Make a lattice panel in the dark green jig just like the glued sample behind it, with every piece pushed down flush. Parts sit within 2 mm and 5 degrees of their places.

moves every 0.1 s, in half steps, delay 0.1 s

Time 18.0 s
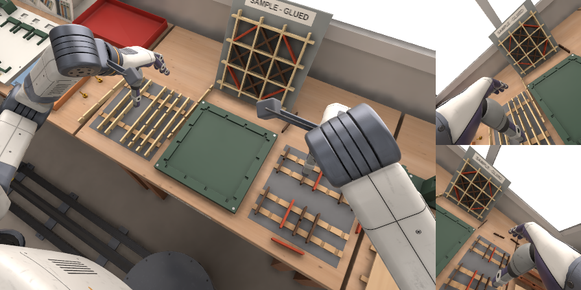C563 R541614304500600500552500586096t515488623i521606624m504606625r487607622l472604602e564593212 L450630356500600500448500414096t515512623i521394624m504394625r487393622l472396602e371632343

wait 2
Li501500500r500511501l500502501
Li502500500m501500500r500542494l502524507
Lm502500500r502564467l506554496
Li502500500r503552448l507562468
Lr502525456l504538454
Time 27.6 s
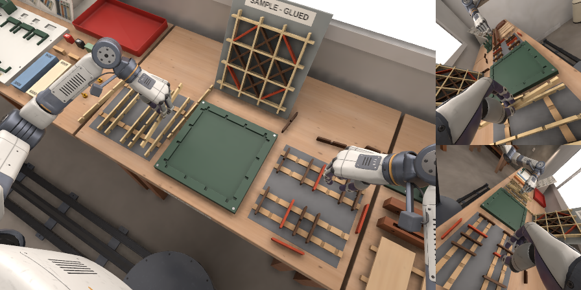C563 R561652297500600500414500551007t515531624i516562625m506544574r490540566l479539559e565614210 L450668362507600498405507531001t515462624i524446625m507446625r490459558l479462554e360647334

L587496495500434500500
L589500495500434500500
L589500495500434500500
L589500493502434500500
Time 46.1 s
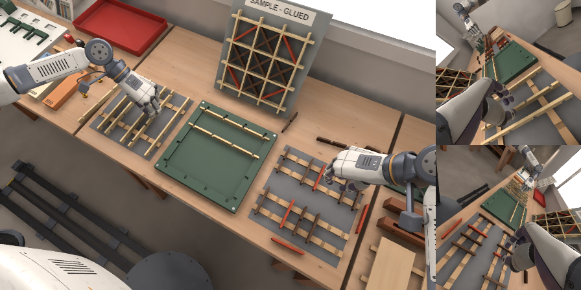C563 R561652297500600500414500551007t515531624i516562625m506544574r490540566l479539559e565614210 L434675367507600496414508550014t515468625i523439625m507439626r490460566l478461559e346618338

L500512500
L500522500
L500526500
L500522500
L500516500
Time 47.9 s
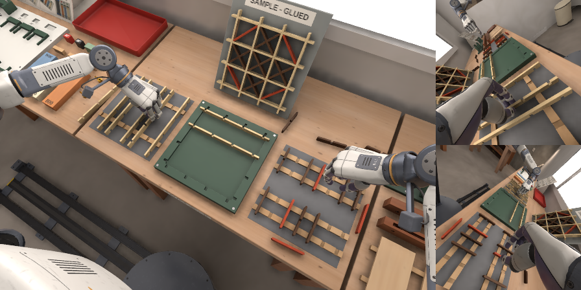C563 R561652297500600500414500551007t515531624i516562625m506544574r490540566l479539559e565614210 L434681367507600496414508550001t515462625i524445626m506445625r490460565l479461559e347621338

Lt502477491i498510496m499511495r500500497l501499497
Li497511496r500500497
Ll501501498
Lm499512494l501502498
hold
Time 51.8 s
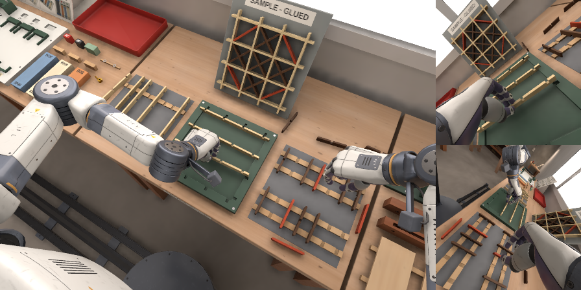C563 R561652297500600500414500551007t515531624i516562625m506544574r490540566l479539559e565614210 L484676327504600507449508414000t515460624i523445626m506445626r490460561l480462555e397627344

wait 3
L500500500500502500500
L502500500500504500500
hold
L500500498500504502500
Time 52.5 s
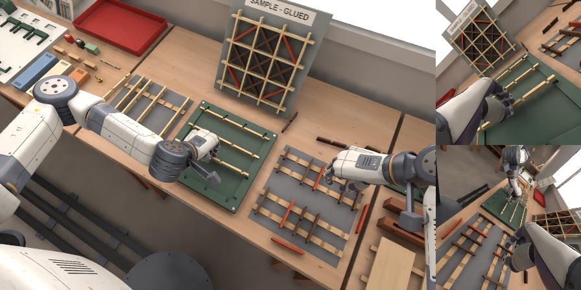C563 R561652297500600500414500551007t515531624i516562625m506544574r490540566l479539559e565614210 L484676327504600507448508415000t515460624i523445626m506445626r490460561l480462555e396627344

L500502498
L500504500500502500500
L500506500
L500508500
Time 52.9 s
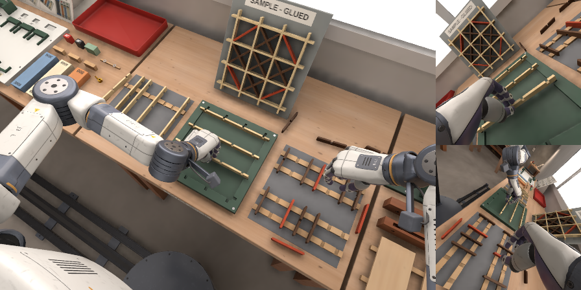C563 R561652297500600500414500551007t515531624i516562625m506544574r490540566l479539559e565614210 L484676327503600507446508416000t515460624i523445626m506445626r490460561l480462555e396628344

L500510500
L500512500
hold
hold
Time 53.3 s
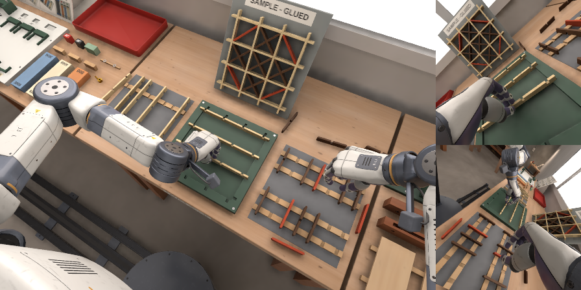C563 R561652297500600500414500551007t515531624i516562625m506544574r490540566l479539559e565614210 L484678327503600507446508416000t515460624i523445626m506445626r490460561l480462555e396629344

hold
hold
hold
Lt501489496i499506498m500506497
Lt500499500i500501500m500501500
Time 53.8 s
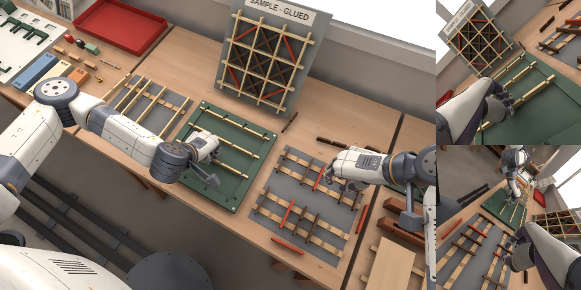C563 R561652297500600500414500551007t515531624i516562625m506544574r490540566l479539559e565614210 L484678327503600507446508416001t515461624i523445626m506445626r490460561l480462555e396629344

Lt500502500i500498500m500498500
Lt500504500i500496500m500496500
Lt500506499i500493499m500494499r500500501l500500501
Lr500500502l500500503
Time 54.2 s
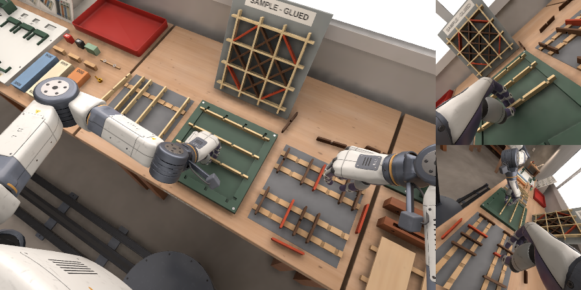C563 R561652297500600500414500551007t515531624i516562625m506544574r490540566l479539559e565614210 L484678327503600507446508416009t515465624i523441626m506441626r490460561l479462555e396629344

Li501498500r500499504
Lt500501500l500499503
L500498500r500500502l500499502
L500494500r500500502
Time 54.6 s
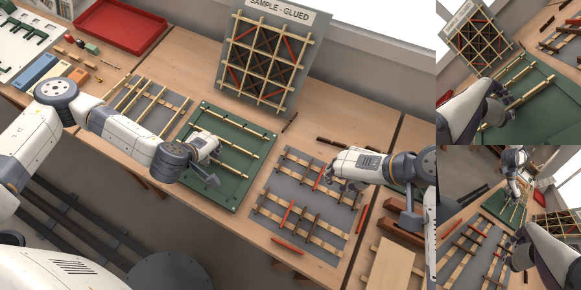C563 R561652297500600500414500551007t515531624i516562625m506544574r490540566l479539559e565614210 L484678327503600507446508416014t515468624i524438626m506438625r490459565l479461558e396629344

L498484500l500500501
L496472502l500500501
L483464513500504500500
L460462527500510500500e443466510
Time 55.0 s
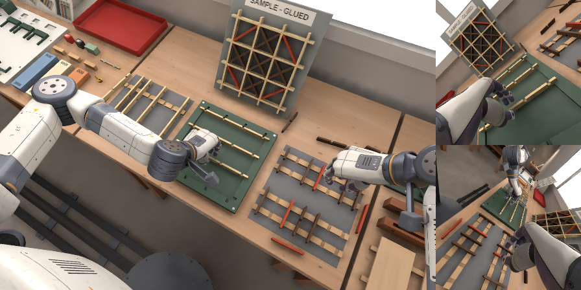C563 R561652297500600500414500551007t515531624i516562625m506544574r490540566l479539559e565614210 L483674328504600507446508417014t515468624i524439626m506438625r490460566l479461560e394626345

L435468541500520500500
L416482552500534500500
L405494559500544500500
L401500563498550500500
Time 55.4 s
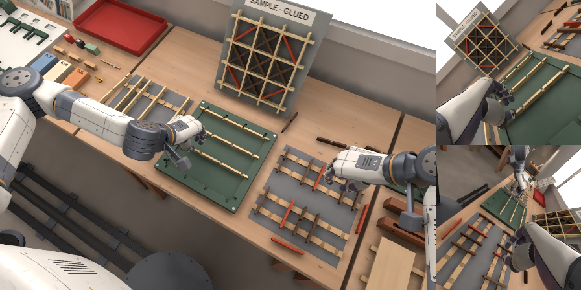C563 R561652297500600500414500551007t515531624i516562625m506544574r490540566l479539559e565614210 L468669338504600506430508429014t515468624i524439626m506438625r490460566l479461560e370621345

L401500563498552500500e343462454
L403500563498552500500
L405500561500550500500
L409500559500548498500
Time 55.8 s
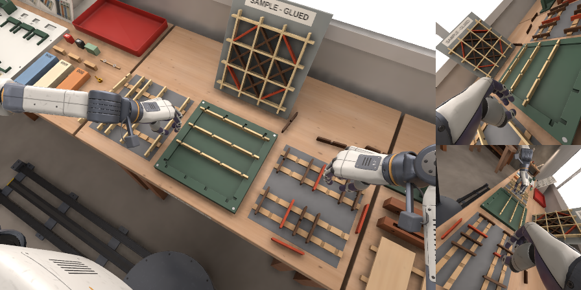C563 R561652297500600500414500551007t515531624i516562625m506544574r490540566l479539559e565614210 L450670350506600504410507458014t515468624i524439626m506438625r490460566l479461560e342614336

L409500559500548498500
L411500557498546500500
L411500557500548500500
L409500557500550500500
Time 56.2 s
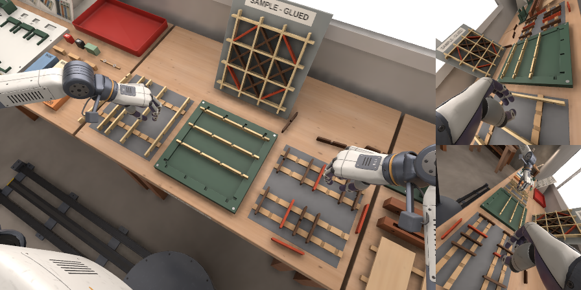C563 R561652297500600500414500551007t515531624i516562625m506544574r490540566l479539559e565614210 L432669362507600501401507487014t515468624i524439626m506438625r490460566l479461560e330612328

L407500561500552500500
L405500561498552500500e506500504
L405500561498554500500
L405500561500554500500
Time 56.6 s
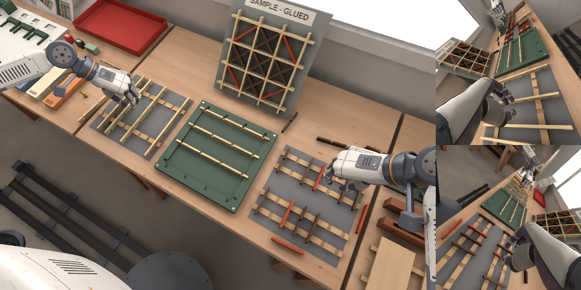C563 R561652297500600500414500551007t515531624i516562625m506544574r490540566l479539559e565613210 L414669374508600498403508522014t515468624i524439626m506438625r490460566l479461560e330613327

L407502559500552500500
L411504557500546502500
L420508550500540502500
L435516541500530502500e542506529
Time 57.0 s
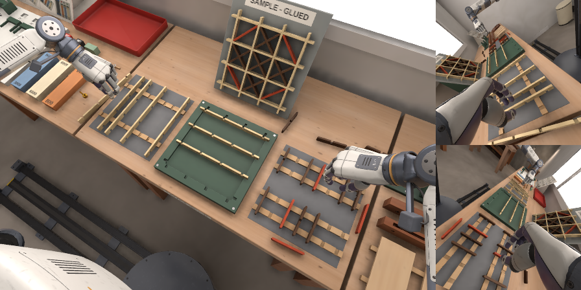C563 R561652297500600500414500551007t515531624i516562625m506544574r490540566l479539559e565613210 L396670386508600496414509551014t515468624i524439626m506438625r490460566l479461560e337615332

L449524532500520502500e536504525
L470528520
L487528509500504504500
L496522502
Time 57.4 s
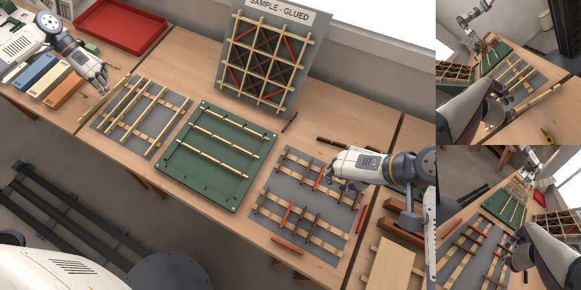C563 R561652297500600500414500551007t515531624i516562625m506544574r490540566l479539559e565614210 L390675390507600495419508558014t515468624i524439626m506438625r490460566l479461560e342616336

L498514500
hold
L502502500
hold
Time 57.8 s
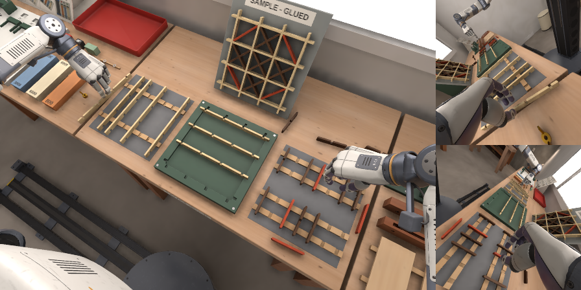C563 R561652297500600500414500551007t515531624i516562625m506544574r490540566l479539559e565614210 L389676390506600495419508558014t515468624i524439626m506438625r490460566l479461560e342617336

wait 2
L500510498
L502520498500502498500
L502526500
L502522500
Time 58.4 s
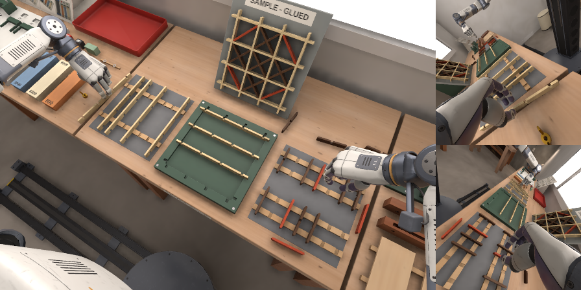C563 R561652297500600500414500551007t515531624i516562625m506544574r490540566l479539559e565614210 L390679390506600495419508559014t515468624i524439626m506438625r490460566l479461560e343618336

L500516500
L498510500
hold
hold
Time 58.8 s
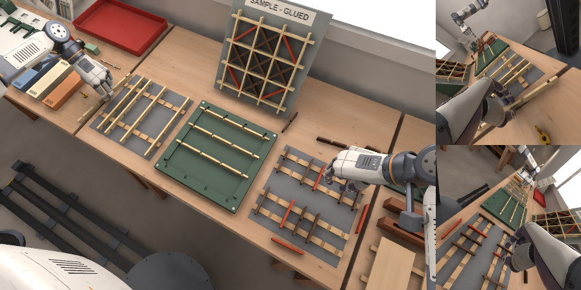C563 R561652297500600500414500551007t515531624i516562625m506544574r490540566l479539559e565614210 L390682390507600495420508559014t515468624i524439626m506438625r490460566l479461560e344619336

hold
Lt500496500i500506500m501504500
hold
Lt500496500i500506499m500505500
Lt500496500i500506499m500505500
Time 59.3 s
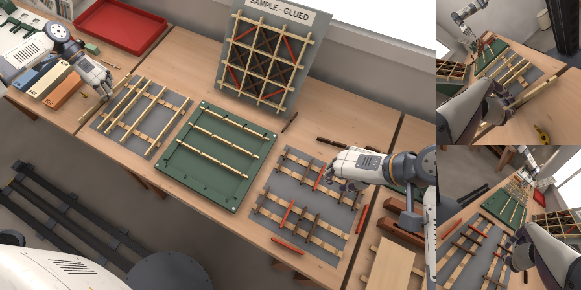C563 R561652297500600500414500551007t515531624i516562625m506544574r490540566l479539559e565614210 L390682390507600495420508559006t515464624i524444626m507442625r490460566l479461560e344619336

Li500505500m500505500
Lt500501500i500499500m500505500
Lt500496499i499502499m500501499
Lt501487496i498505497m499504497r500500498l500499498
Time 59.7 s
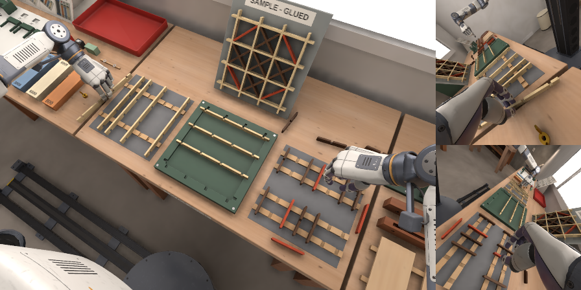C563 R561652297500600500414500551007t515531624i516562625m506544574r490540566l479539559e565614210 L390682390507600495420508559004t515465625i524446625m507446626r490460566l479461560e344619336

Lt502479492i498509496m499507495r500500497l501500497
Lt503478491i498511496m499509495l501500497
Lt503480492r500500497l501499497
Ll501501497
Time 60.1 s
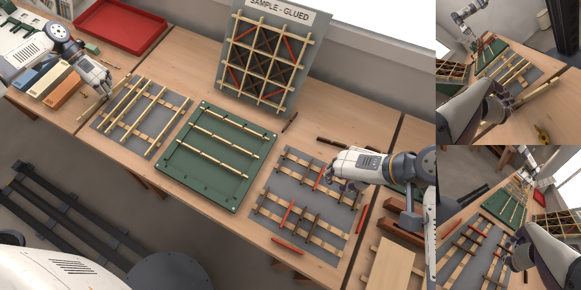C563 R561652297500600500414500551007t515531624i516562625m506544574r490540566l479539559e565614210 L390682390507600495420508559001t515462624i525447625m506446625r490460563l479461556e344619336

hold
Li496510496
hold
hold
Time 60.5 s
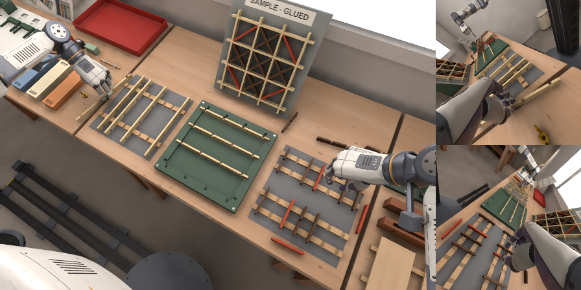C563 R561652297500600500414500551007t515531624i516562625m506544574r490540566l479539559e565614210 L390682390507600495420508559001t515462624i523447625m506446625r491460561l480462554e344619336

hold
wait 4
L500496500
L500490500
L500476500
